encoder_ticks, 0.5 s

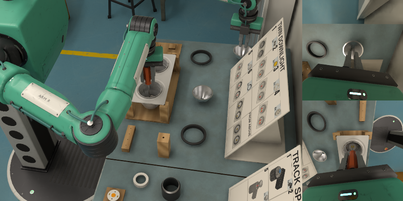R joints 86 27 -79 113 -90 101 -14, 490 -57 953, 0 -1 -100, -99 -16 0, 25. L joints 84 20 -80 43 -100 92 -78, 806 251 881, 0 0 -100, 98 -17 0, 9. Torso joints 560. Base. Camera 738 -957 1868, -18 65 -74, 98 19 -6
3031,2358,1149,3331,1025,3192,1888,25,3009,2278,1139,2532,916,3090,1158,9,560,0,0,2048

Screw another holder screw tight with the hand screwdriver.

3032,2344,1153,3320,1029,3193,1674,0,3008,2278,1139,2531,916,3090,1157,10,560,0,0,2048
